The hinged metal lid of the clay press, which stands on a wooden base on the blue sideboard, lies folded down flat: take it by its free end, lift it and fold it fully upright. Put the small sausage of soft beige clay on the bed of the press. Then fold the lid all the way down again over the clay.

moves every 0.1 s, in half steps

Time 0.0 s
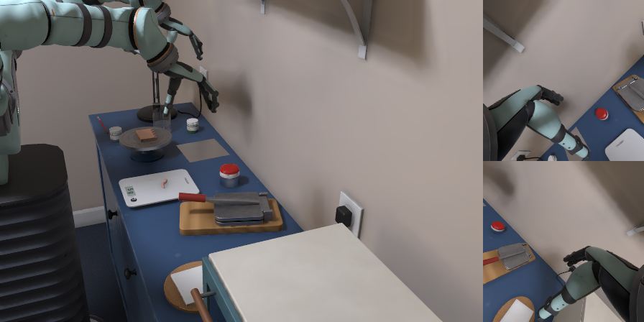C527 R474598493500600500593500537080t513490603i518589604m503590605e401543431 L461595582500600500407500463081t513510603i518411604m503411605e390558630

R496496501 L496498501
R496498497
R498502488 L498496502
R496510471498500502500
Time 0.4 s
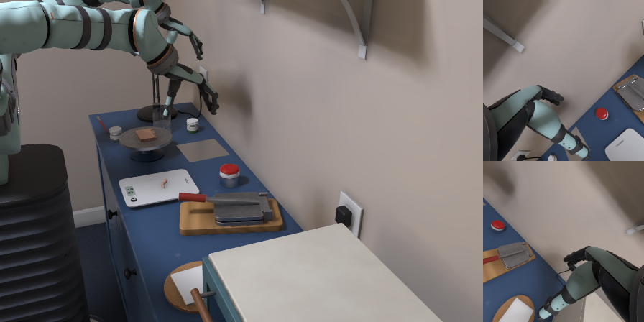C527 R474599491499600500593501537080t513490603i518589604m503590605e400544430 L461595582500600500407500463081t513510603i518411604m503411605e390558630

R497522457495498503500
R494538448495494507500e509558455
R490558450492488511500e518580450
R485578465492480515500e527596456
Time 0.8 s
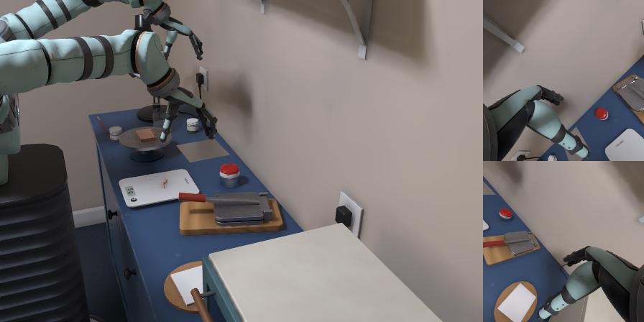C527 R473610480493600496590508543080t513490603i518589604m503590605e402557420 L460595582500600500407500463081t513510603i518411604m503411605e390558630

R479596491489470517500e543610468
R472604526485456516500e563622487
R466606564481440515500e583630513
R460598599478428511500e598622546
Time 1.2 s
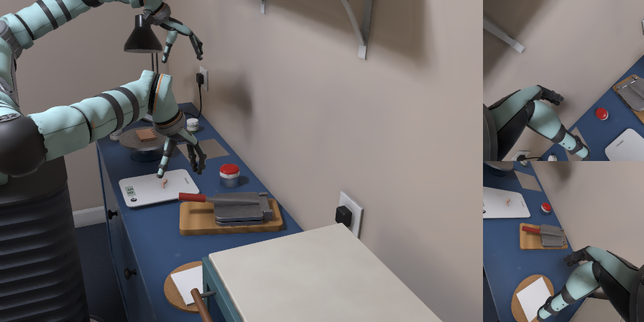C527 R467633488485597480565525571080t513490603i518589604m503590605e415583418 L461595582500600500407500463081t513510603i518411604m503411605e390559630

R454582624473416502500e607604579
R446562637469408493500e608580610
R442542641466404485500e601556631
R441520634465404476500e586530639
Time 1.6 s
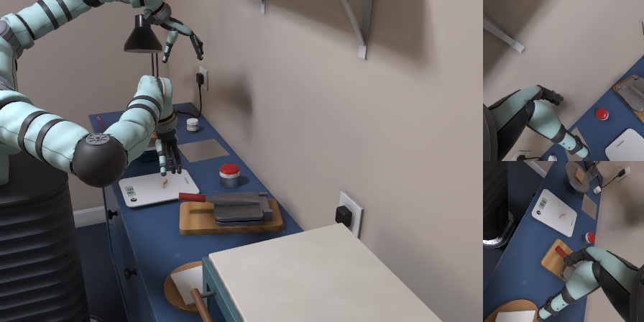C527 R457646517517588455508545589080t513490603i518589604m503590605e438601440 L461595582500600500407500463081t513510603i518411604m503411605e389558630

R443506621466406470500e569508644
R446496603467414466500e550490637
R452490586469426465500e533482625
R461484569475438466500e521478602
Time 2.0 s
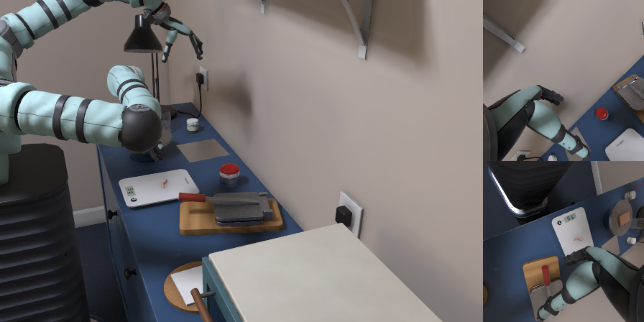C527 R448645539565565460472569567080t513490603i518589604m503590605e450599471 L460595582500600500407500463081t513510603i518411604m503411605e389558630

R470486550480452473500e510482578
R479488533487468482500e504488551
R487492516493482491500e500494526
hold
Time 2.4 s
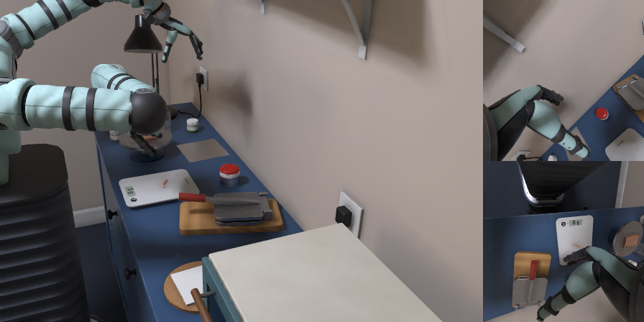C527 R445643545580553471468578554080t513490603i518589604m503590605e451595484 L460595583500600500407500463081t513510603i518411604m503411605e390558630

hold
hold
hold
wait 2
R496496499
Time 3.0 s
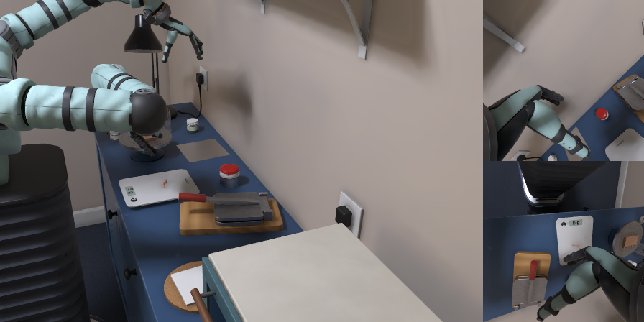C527 R445643545579553471468578554080t513490603i518589604m503590605e451595483 L461595582500600500407500463081t513510603i518411604m503411605e390558630

R496494499500500498500
hold
hold
R503520496t500501500i500499500m500499500
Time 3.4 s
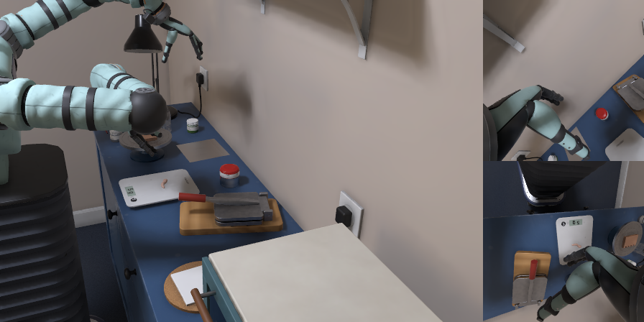C527 R444643545580553471469578554080t513490603i518589604m503590605e451595484 L461595582500600500407500463081t513510603i518411604m503411605e390558630

R511544494t500506501i500494501m500493500
R520564491t500511501i500489501m500488500
R522578489t500515501i500486501m500488500
R522580489t500513500i500488500m500488500
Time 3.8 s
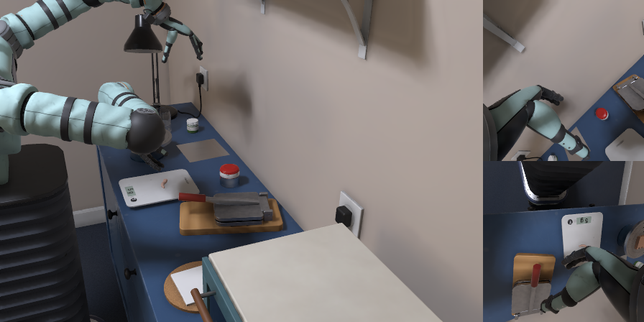C527 R449657544580553470469578554065t513500605i518578606m503579605e450607480 L461595582500600500407500463081t513510603i518411604m503411605e390558630

R520574491t500511500i500489500m500488500
R515558492t500502500i500498500m500495500e483550481
R511542496502500500500t500511499i500495499m500497499
R505522497t500502500i500498500m500498500
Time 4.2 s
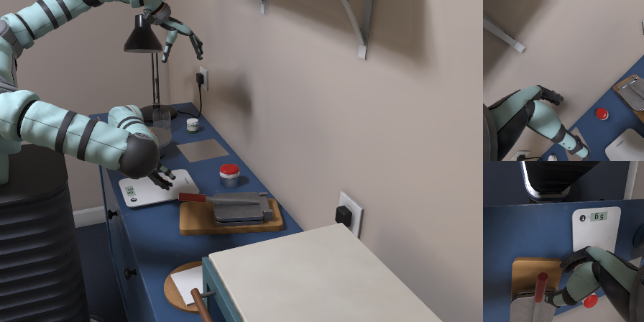C527 R453670542580553470469578555047t513510605i518569605m503570605e446617476 L461595582500600500407500463081t513510603i518411604m503411605e389558630

R498504498500500500500t500504500i500496500m500495500
Rt501510499i500492500m500495500
Rt500501500i500498500m500499500
R500498500t500507499i500495499m500497499
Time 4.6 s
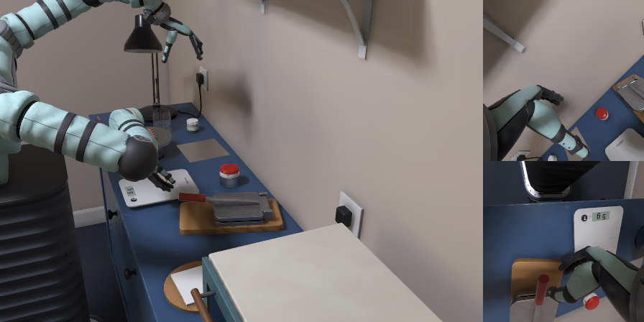C527 R453671542579553470469578555033t513518604i518562605m503565605e446618475 L461595582500600500407500463081t513510603i518411604m503411605e390558630

R513506494t499496500i500502500m500500501
R526516488m500500501
R533520485m500501500
R535522485t500502500i500497500m500497499
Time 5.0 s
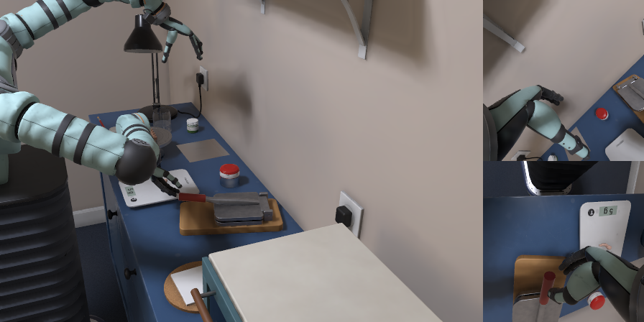C527 R458675540579553470468578555037t512515604i518564605m503565606e445619472 L461595582500600500407500463081t513510603i518411604m503411605e390558630

R530518487t501504500i500497500m500498500
R524514490t501515497i500491498m500495499
R513506496t500500501i500499500m500500501
R502498498t500509498i500493499m500496499
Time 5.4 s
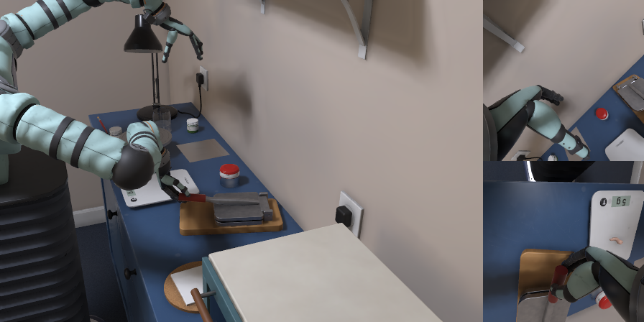C527 R464678537579553470468578554024t513523603i518558604m504561605e445620470 L461595582500600500407500463081t513510603i518411604m503411605e390558630

Rt499494501i500503501m500499500
Rt500499501i500500501m500498500
Rt500496501i500502501m500496501
hold
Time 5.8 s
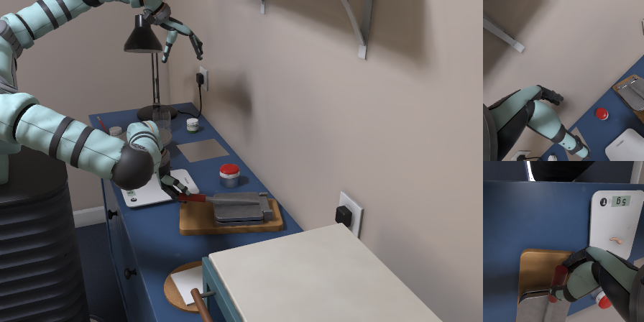C527 R464678537579553470468578555025t513520605i518558606m504558605e445619470 L461595582500600500407500463081t513510603i518411604m503411605e390558630

Rt501508499i500494499m500498500
Rt502521494i499486496m500495498
Rt500502500i500498500m500498500
R498494500t500509497i500493498m500495499
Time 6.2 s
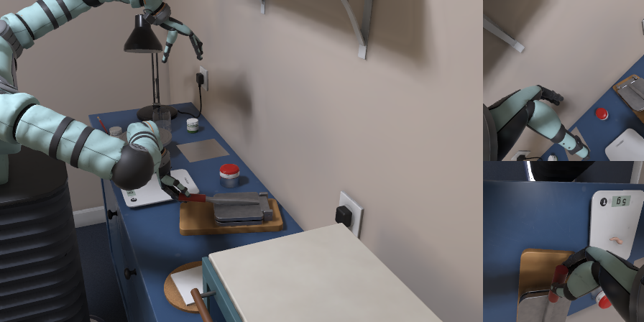C527 R464678537579553470468578555018t513524604i517555605m504555605e445619470 L461595582500600500407500463081t513510603i518411604m503411605e390558630

R500480500506494501500t501517494i500487496m500494498
R506464499512488504500t501514496i500490497m500495498
R510446498516484504500t500508498i499493498m500497499
R518432499521482505500t500504499i499495499m500499500
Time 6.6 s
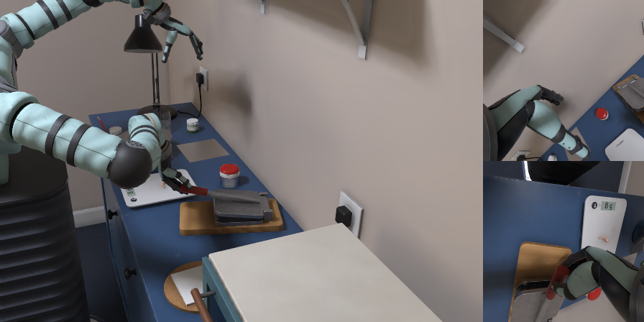C527 R466670537580558483461571559016t513526604i518555605m503554605e445615464 L461595582500600500407500463081t513510603i518411604m503411605e389558630

R529424498525482506500t500502500i499497499
R539420498527482506500t500501500m500500499
R547422499527484506500t500499500i500498500
R553428500528488504500i500499500m500501500
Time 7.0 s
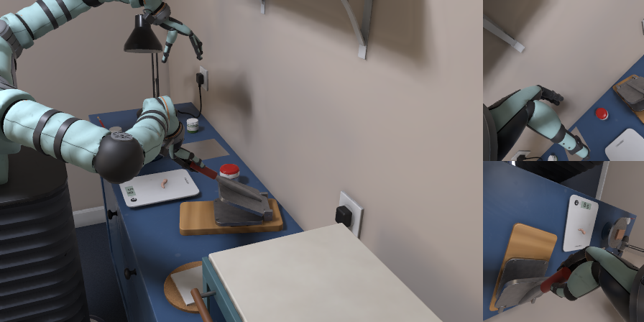C527 R475654538577563506450556566018t513524604i518556606m503554604e444605452 L460595582500600500407500463081t513510603i518411604m503411605e390558630

R559432501528490502500t500499500
R562436502528492502500
R568442503526496502500
R572450503524498502500t500501500m500499500
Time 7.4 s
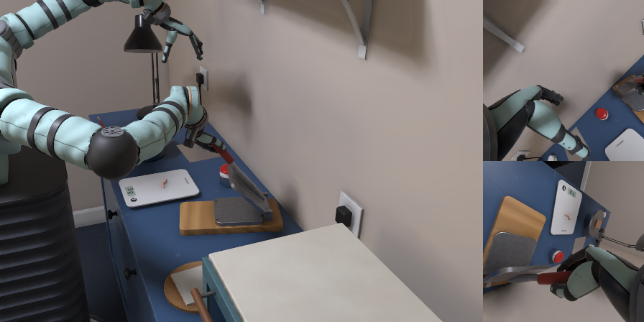C527 R489641539575562522445540573019t513524604i518556606m503555605e442601447 L461595582500600500407500463081t513510603i518411604m503411605e390558630

R576456506522498499500t500502500i500496499m500498500
R578464506520500499500
R580472506520502499500
R580478506518504499500t500501500i500499500
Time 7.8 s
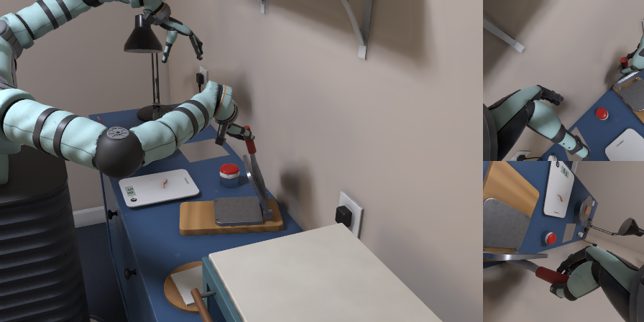C527 R507634541575559532445528579018t512523604i518555605m503554605e444603452 L461595582500600500407500463081t513510603i518411604m503411605e390558630

R582486507514504498500t500501500m500500499
R582494507513504496500t500501500i500501500m500501500
R578500506511504496500t500501500
R570504507509504497500
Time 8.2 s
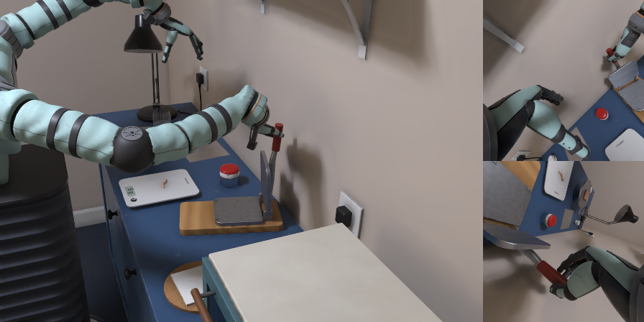C527 R526633542576555536447520582020t512523605i518557605m503555605e447607464 L461595582500600500407500463081t513510603i518411604m503411605e390558630

R554508506507504497500
R538508506t500498500i500501500m500502500
R520504503500502498500t500492499i500508500m500509500
R506498503t500490499i500509500
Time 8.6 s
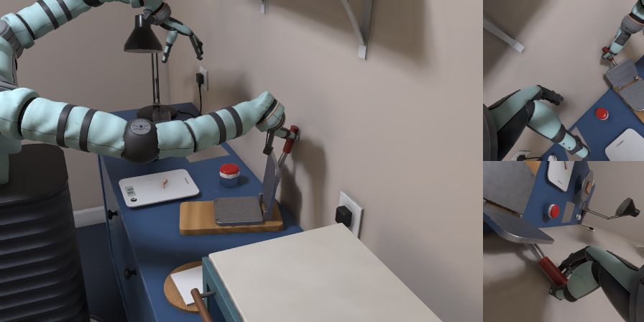C527 R534635543577553536448518583030t512518604i518562606m503560605e449608475 L461595582500600500407500463081t513510603i518411604m503411605e389558630

Rt500494500i499507500
Rt500498500i499501500
R496498499
Ri500498500
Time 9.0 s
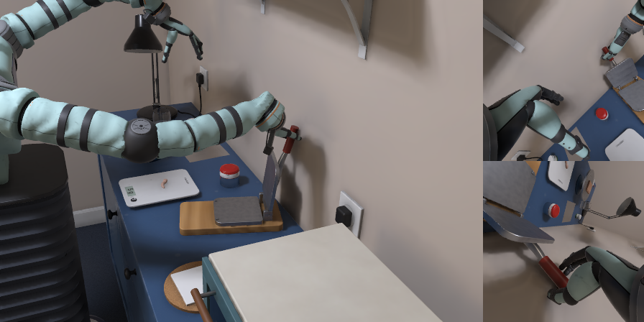C527 R534635543577553536448519583037t512514604i517565605m503564605e449608475 L461595582500600500407500463081t513510603i518411604m503411605e389558630

hold
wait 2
R494494501
hold
hold
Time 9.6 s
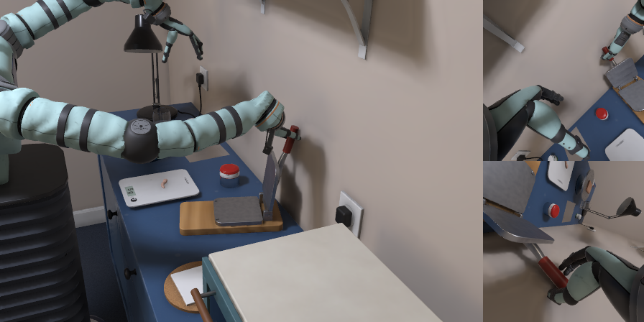C527 R534635543577553536448519584037t512514604i518564606m503564605e449608475 L461595582500600500407500463081t513510603i518411604m503411605e389558630

hold
R477482492
R454470485t500502500i500497500m500497500
R433476488495496503500t500505500i500495500m500495500
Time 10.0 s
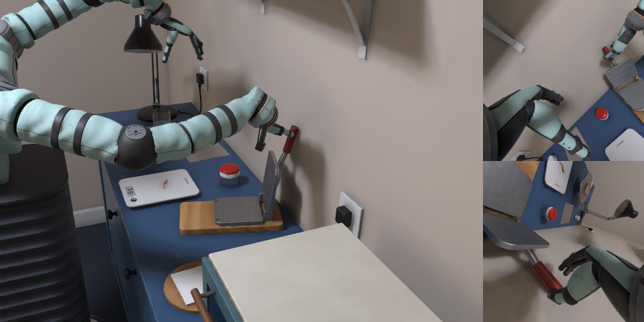C527 R527632541577553535448519583034t512515604i518563606m503562605e448608468 L461595582500600500407500463081t513510603i518411604m503411605e389558630

R417490499493490509500t500502500i500498500m500498500
R414512519487486516500t501509499i500494499m500497499
R416534535482482522500t500501500i500499500m500499500
R414542543481480521500t501505499i500495499m500497499e507494517
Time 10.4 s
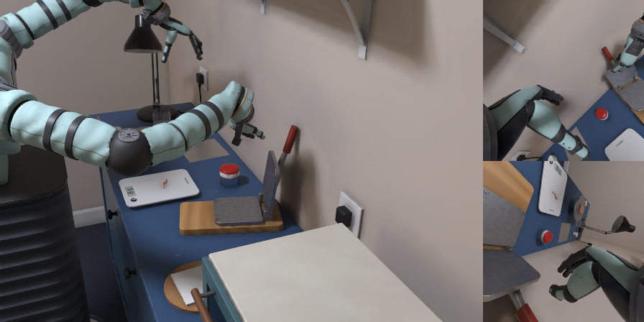C527 R509637546566566537437521575025t513521604i518558605m503559605e447607461 L460595582500600500407500463081t513510603i518411604m503411605e389558630

R414544545481480521500t500498500i500501500m500500501
R414542543480480523500
R412542543478480523500t500498501
R412542543479480521500
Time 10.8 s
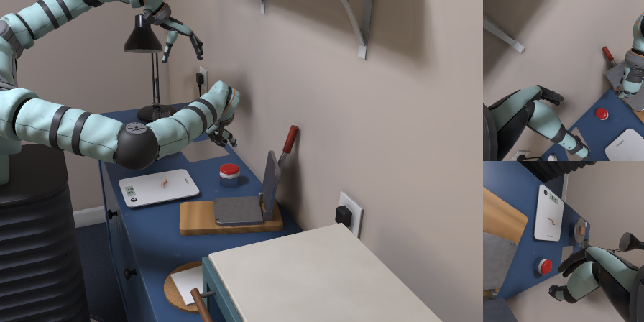C527 R490648555549580534424520562027t513519604i518559605m503559606e448607466 L461595582500600500407500463081t513510603i518411604m503411605e390558630

R414544543481480521500
R416542544481480521500
R416542544481480521500
R414544543481480521500
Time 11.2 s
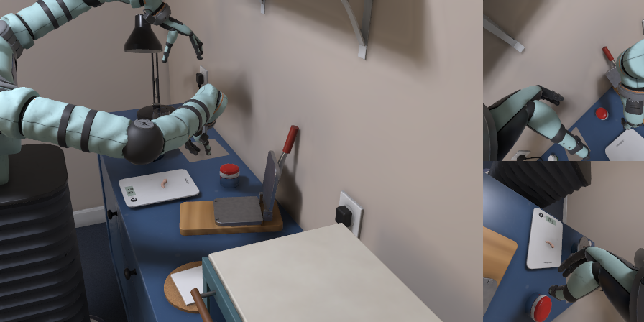C527 R471658565531591527413515547027t513520605i518559605m503559606e449609477 L461595582500600500407500463081t513510603i518411604m503411605e390558630

R414542543481482521500
R417542542481482521500
R417542542482482522500
R421540540483482520500
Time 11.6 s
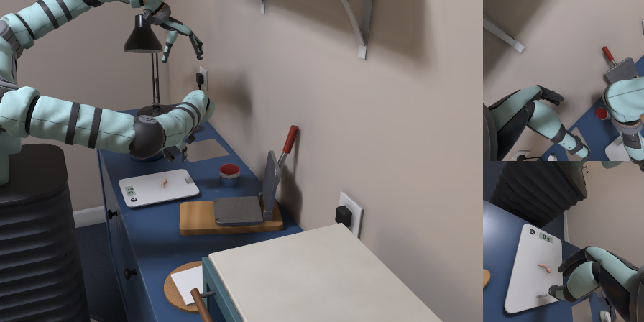C527 R452669574512598516406506532027t513520605i518559605m503559606e447613492 L461595582500600500407500463081t513510603i518411604m503411605e389558630

R430536536483484518500
R443528528488488514500e480510562
R458520520493490509500
R478508509495494503500
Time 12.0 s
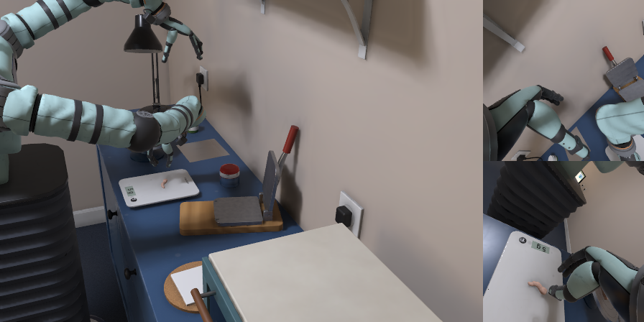C527 R441675579502600508403500523027t513520605i518559605m503559606e443616505 L460595583500600500407500463081t513510603i518411604m503411605e389558630

R492500501
hold
hold
hold
hold
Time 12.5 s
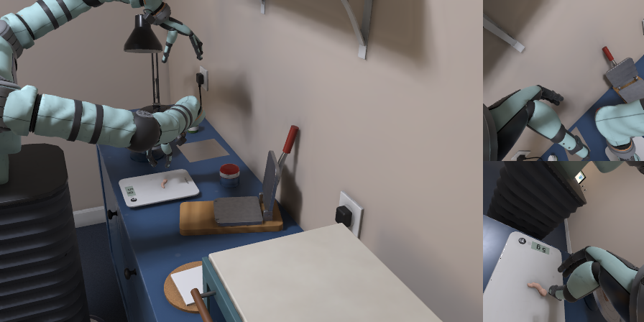C527 R441675579502600508403500523027t513520605i518559605m503559606e443616506 L461595582500600500407500463081t513510603i518411604m503411605e389558630

R500498498
hold
hold
hold
R498518500
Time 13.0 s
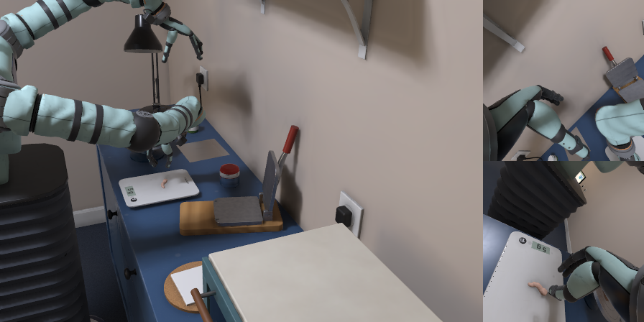C527 R442675579502600508403500523027t513520605i518559605m503559606e443616506 L460595582500600500407500463081t513510603i518411604m503411605e389558630

R500540500500498500500
R500548500500496500500
R500548502
R498544502500498500500
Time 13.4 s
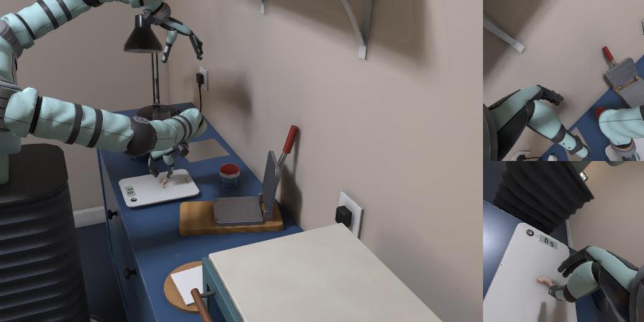C527 R442686580501600507402499521027t513520605i518559605m503559606e438622510 L461595582500600500407500463081t513510603i518411604m503411605e389558630

R498536500
R498518500500498498500
hold
R498498498
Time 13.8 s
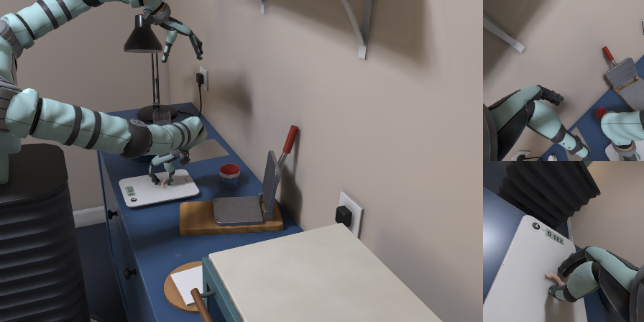C527 R442691580501600507402500520027t513519605i518559605m503559606e436624513 L460595582500600500407500463081t513510603i518411604m503411605e389558630

Rt500503500i500498500m500496499
Rt500506500i500493500m500494499
Ri500490500m500494500
Rt500506500i500496500m500495500
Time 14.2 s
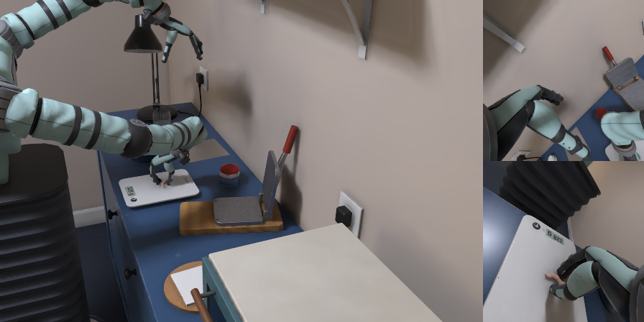C527 R442691580501600507402500520018t513523605i518553605m503554605e436624513 L460595582500600500407500463081t513510603i518411604m503411605e389558630

Rt500505500i500496500m500495500
Rt500505500
Rt500503499m500499500
R496484497t500503499i500497500m500499500
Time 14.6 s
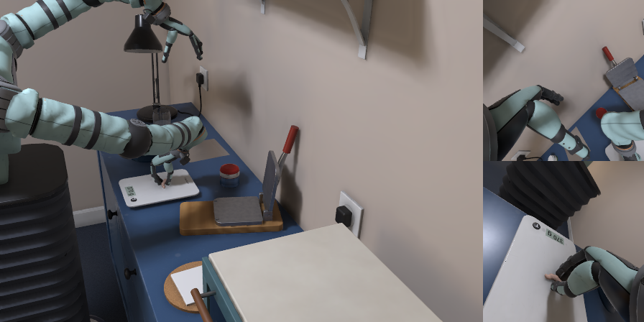C527 R442691580501600507402500520010t513527605i518550605m503550605e436624513 L460595582500600500407500463081t513510603i518411604m503411605e389558630

R496470497
R498460498t500501500
R498460498i500501500
R499464496
